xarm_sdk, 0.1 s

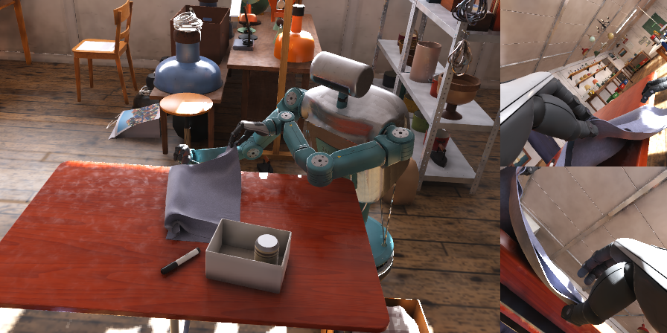R 686 -377 739, 76 64 -8, 6 5 100, 46, tips 15 14 125, 21 77 126, 4 74 126. L 545 -225 848, 69 -21 -69, -66 20 -72, 0, tips 14 -37 126, 20 -51 126, 4 -52 126. Camera 1559 921 1684, -59 -61 -52, -74 67 5
right.set_servo_cartesian([686.1, -376.9, 739.3, 94.6, 0.1, 129.9])
right.set_gripper_position(411)
right.move_thumb(15.3, 14.1, 124.6)
right.move_index(20.9, 76.8, 125.7)
right.move_middle(3.9, 74.3, 125.6)
left.set_servo_cartesian([545.1, -225.2, 847.9, -133.8, 0.1, -107.0])
left.set_gripper_position(1)
left.move_thumb(14.4, -36.7, 126.0)
left.move_index(19.8, -51.2, 125.8)
left.move_middle(4.5, -52.2, 126.0)

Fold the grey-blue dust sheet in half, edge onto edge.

right.set_servo_cartesian([682.7, -380.7, 746.0, 95.7, 0.0, 130.0])
right.set_gripper_position(332)
right.move_thumb(15.3, 18.1, 124.6)
right.move_index(20.9, 70.8, 125.7)
right.move_middle(3.9, 68.3, 125.6)
left.set_servo_cartesian([545.2, -225.1, 847.8, -133.8, 0.1, -107.0])
left.set_gripper_position(0)
left.move_thumb(17.0, -58.0, 119.0)
left.move_index(20.0, -39.8, 121.5)
left.move_middle(4.7, -46.5, 123.2)
